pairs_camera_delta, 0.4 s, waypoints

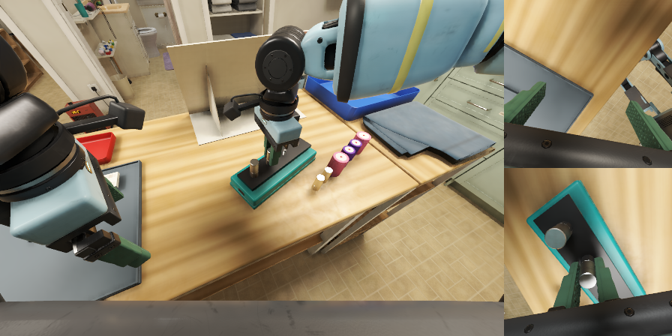R 47 -28 409, 0 64 77, -36 -72 60, 19. L -185 79 242, 0 64 77, 66 58 -47, 110. Base. Head 0 51. Camera 384, 0 -63 -77

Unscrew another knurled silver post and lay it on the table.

R: position x=+0 y=+0 z=-1 rotation rx=+0.0 ry=-14.7 rz=-17.9 grip=-4 | L: position x=+0 y=+0 z=+0
